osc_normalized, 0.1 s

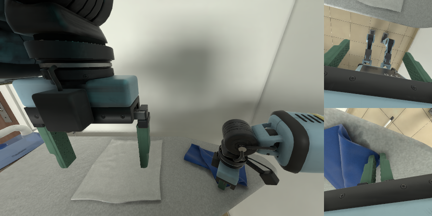R 475 -209 894, 7 -5 -100, -82 57 -9, 10. L 355 88 1142, 0 0 -100, 0 -100 0, 110. Camera 229 0 1277, 92 0 -38, 0 -100 0

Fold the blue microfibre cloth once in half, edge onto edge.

[0.012, -0.004, 0.000, 0.000, 0.000, 0.000, 0.90, 0.000, 0.000, 0.000, 0.000, 0.000, 0.000, -1.00]
